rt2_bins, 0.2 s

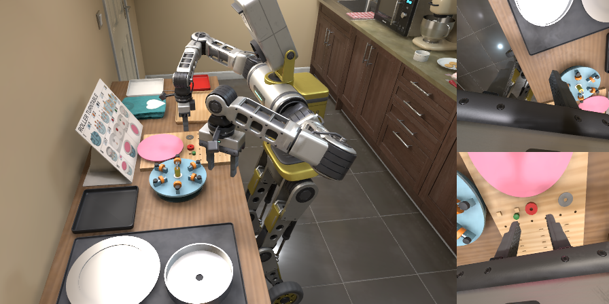R 356 -203 138, 0 0 -100, -14 -99 0, 43. L 332 330 324, 0 0 -100, 75 -66 0, 57. Base. Camera 506 1025 921, -21 -77 -60, -96 26 0

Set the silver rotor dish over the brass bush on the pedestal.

0 118 97 118 128 128 128 156 131 148 103 127 128 151 139 128 128 128
